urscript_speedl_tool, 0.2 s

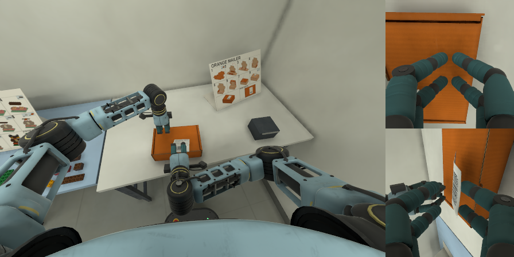R -55 486 244, -11 51 85, 7 86 -51, 24, tips 19 -20 131, 19 20 131, -19 20 131, -19 -20 131. L -143 537 384, -1 100 -1, -10 1 99, 5, tips 19 11 131, 19 -10 131, -19 -10 131, -19 10 131. Base. Head -4 54. Camera 653, 0 81 59, 100 0 0

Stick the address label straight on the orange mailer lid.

speedl(in_tool([-0.002, -0.017, 0.022, -0.01, -0.02, -0.02]), a=5) # right
rq_move(199) # right
set_thumb([0.000, 0.000, 0.000]) # right
set_index([0.000, 0.000, -0.005]) # right
set_middle([0.000, 0.000, 0.000]) # right
set_ring([0.000, 0.000, 0.000]) # right
speedl(in_tool([0.000, 0.000, 0.000, 0.00, 0.00, 0.00]), a=5) # left
rq_move(246) # left
set_thumb([0.000, 0.000, 0.000]) # left
set_index([0.000, 0.000, 0.000]) # left
set_middle([0.000, 0.000, 0.000]) # left
set_ring([0.000, 0.000, 0.000]) # left
set_base([0.000, 0.000, 0.00])
set_head([0.00, 0.00])
